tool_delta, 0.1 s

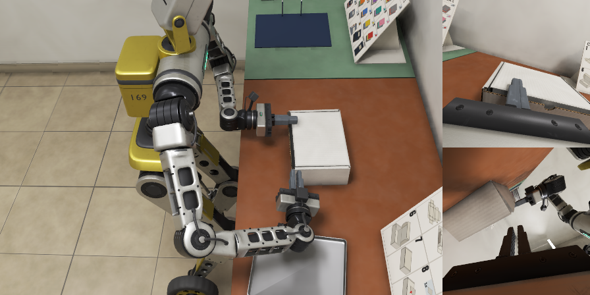R 131 1114 892, 5 0 100, -96 -27 5, 8. L 150 1128 1130, 100 7 -2, -2 -4 -100, 0. Base. Camera 1221, -6 74 67, 100 7 0

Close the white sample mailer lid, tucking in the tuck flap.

R500500500500500500501 L493500500500500500501 B500500500
